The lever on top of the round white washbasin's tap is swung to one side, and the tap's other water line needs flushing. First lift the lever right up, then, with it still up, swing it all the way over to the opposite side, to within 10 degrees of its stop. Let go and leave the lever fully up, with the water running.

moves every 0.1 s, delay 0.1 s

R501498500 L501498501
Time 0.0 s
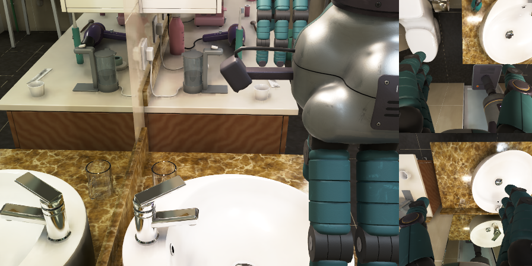C531 R543583498499600500497500400202t500381732i537616735m500616735r463616735e649461513 L535580335500600500504500600202t500620732i537383734m500383734r463383734e642461355

R501500499498502501500t500506500i500494500m500494500r500494500
R501501498496505504500t500511500i500489500m500489500r500489500 L502498500
R499505495493508507500t500511500i500489500m500489500r500489500
R497507491491510509500t500509499i500489499m500489499r500489499
R494512487489511509500t500507499i500489499m500489499r500489499
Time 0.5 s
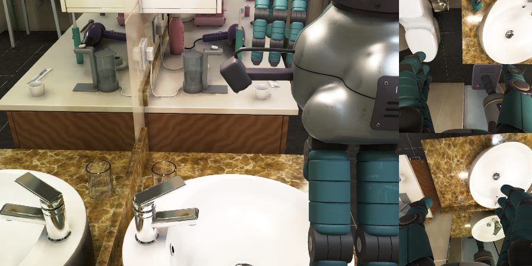C531 R542585496493599493488492401184t500392732i537604735m500604735r463604735e652459515 L536580335500600500504500600202t500620732i537383734m500383734r463383734e642461355

R491515483489512510500t500506500i500489500m500489500r500489500
R488519479489512510500t500507500i500488500m500488500r500488500
R488520476489512510500t500508500i500487500m500487500r500487500
R488521475489513510500t500508500i500488500m500488500r500488500
R488521475489513511500t500509499i500488500m500488500r500488500
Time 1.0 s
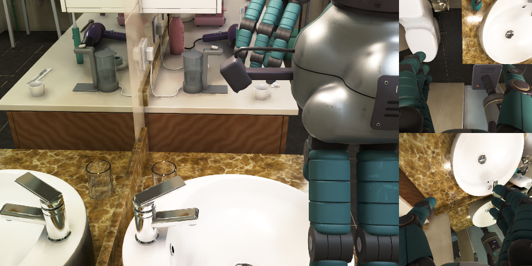C531 R535595484474594479469471409153t500403732i537584734m500584734r463584734e655458519 L535580335500600500504500600202t500620732i537383734m500383734r463383734e642462355

R488521475489512511500t500509499i500488500m500488500r500488500
R488521475489512511500t500510500i500488500m500488500r500488500
R487522475489512511500t500511500i500488500m500488500r500488500
R488522474490512511500t500512500i500488500m500488500r500488500
R488522474490512511500t500512500i500488500m500488500r500488500
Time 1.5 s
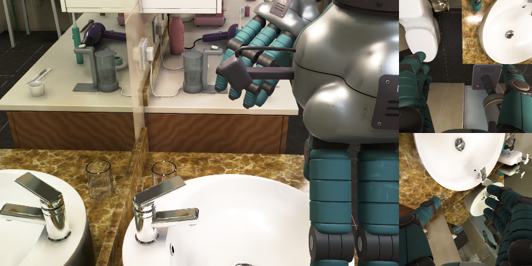C531 R526607471451583471456449426121t500417732i537566734m500566734r463566734e652462520 L536580335500600500504500600202t500620732i537383734m500383734r463383734e642461355

R488522473490512511500t500512500i500488500m500488500r500488500
R488523474490512511500t500511500i500488500m500488500r500488500
R488523473491512512500t500512500i500488500m500488500r500488500
R488523473491512512500t500512500i500488500m500488500r500488500
R487523472491512512500t500512500i500488500m500488500r500488500
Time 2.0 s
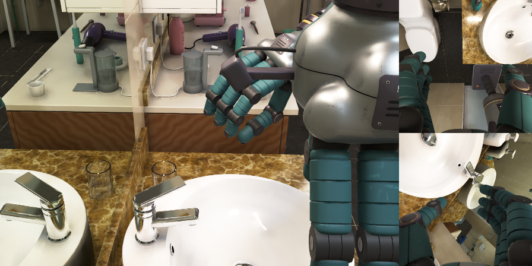C531 R518619456431566472453429447085t500434732i537548735m500548735r463548735e640473518 L536580335500600500504500600202t500620732i537383734m500383734r463383734e642461355

R487523473491512512500t500512500i500488500m500488500r500488500
R488522473491512513500t500512500i500488500m500488500r500488500e465554492
R489520475491511513500t500512500i500490500m500490500r500490500e467558492
R490519478491511513500t500512500i500495500m500495500r500495500
R492516482491510513500t500512500i500497500m500497500r500497500
